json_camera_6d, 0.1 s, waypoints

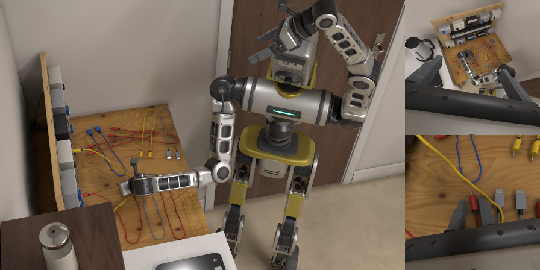R -288 182 2083, -39 3 92, 86 -33 38, 24. L 154 -238 1519, -76 34 55, 29 -58 76, 110. Base. Camera 1646, 5 -70 -71
{"right": {"position": [-0.288, 0.182, 2.083], "rotation": [-0.317, -0.942, -0.108, 0.863, -0.334, 0.380], "gripper": 0.024}, "left": {"position": [0.154, -0.238, 1.519], "rotation": [-0.580, -0.738, -0.346, 0.288, -0.583, 0.759], "gripper": 0.110}, "base": [0.000, 0.000, 0.000]}

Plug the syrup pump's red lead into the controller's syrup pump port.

{"right": {"position": [-0.288, 0.182, 2.083], "rotation": [-0.319, -0.941, -0.111, 0.861, -0.337, 0.381], "gripper": 0.000}, "left": {"position": [0.154, -0.238, 1.518], "rotation": [-0.571, -0.739, -0.358, 0.289, -0.589, 0.755], "gripper": 0.110}, "base": [0.000, 0.000, 0.000]}
